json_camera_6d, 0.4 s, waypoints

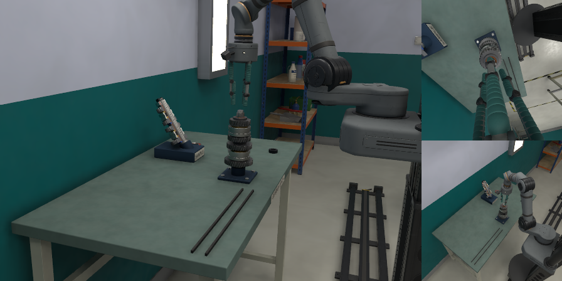R 105 -138 1477, -3 97 26, 100 3 -1, 37. Base. Camera 516, 2 -97 -25
{"arm": {"position": [0.105, -0.138, 1.477], "rotation": [0.013, -0.255, 0.967, 1.000, 0.028, -0.006], "gripper": 0.037}, "base": [0.000, 0.000, 0.000]}

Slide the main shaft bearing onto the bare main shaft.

{"arm": {"position": [0.105, -0.138, 1.477], "rotation": [0.013, -0.254, 0.967, 1.000, 0.028, -0.006], "gripper": 0.037}, "base": [0.000, -0.049, 0.000]}
